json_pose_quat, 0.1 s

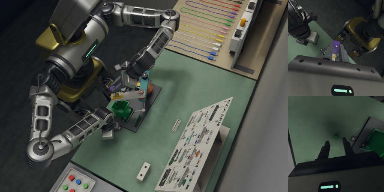R 289 -203 55, 0 0 -100, -51 86 0, 41. L 248 -58 243, -57 -41 -71, -59 81 0, 19. Base. Camera 739 -546 1231, -31 43 -85, 88 48 -7
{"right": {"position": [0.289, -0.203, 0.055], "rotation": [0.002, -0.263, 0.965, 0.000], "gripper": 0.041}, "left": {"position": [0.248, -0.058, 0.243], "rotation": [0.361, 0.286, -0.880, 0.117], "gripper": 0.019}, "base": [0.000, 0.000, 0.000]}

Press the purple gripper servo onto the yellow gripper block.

{"left": {"position": [0.245, -0.061, 0.228], "rotation": [0.363, 0.280, -0.881, 0.117], "gripper": 0.000}}
